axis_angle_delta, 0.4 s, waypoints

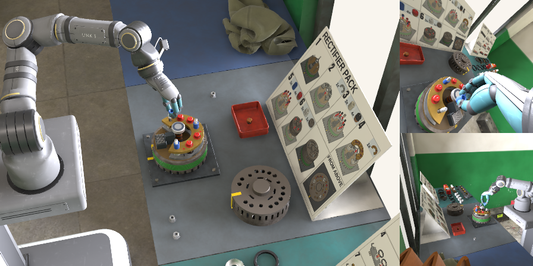R 434 23 160, 0 -1 -100, 47 -88 1, 7, tips 13 30 103, 20 50 105, 5 49 105. Base. Camera 315 -1001 1279, 12 64 -76, 98 -21 -2

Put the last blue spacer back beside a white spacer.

position: -0.3 2.5 -0.8; rotation: 0.18 0.10 -0.98 3.1; gripper: 0.0; thumb: 0.0 1.0 -0.4; index: -0.1 -0.4 -0.2; middle: 0.0 -0.6 -0.3
base: 0.0 0.0 0.0
